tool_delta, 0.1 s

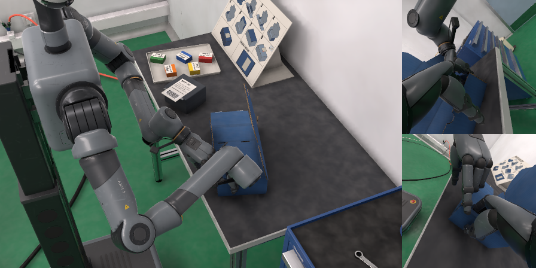R 77 1234 1001, 0 100 1, -10 -1 100, 4, tips 17 39 122, 25 59 124, 6 59 124, -14 59 120. L 7 1206 1046, 42 90 -3, -67 34 66, 74, tips 17 13 122, 30 -111 121, 6 -44 75, -13 -40 67. Base. Camera 1271, -1 70 71, 100 2 0

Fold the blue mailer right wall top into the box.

R500499504501501500496t502514494i500491497m500496499r500498499 L498508511496499500485t500500500i497527507m500500500r500500500 B500500500
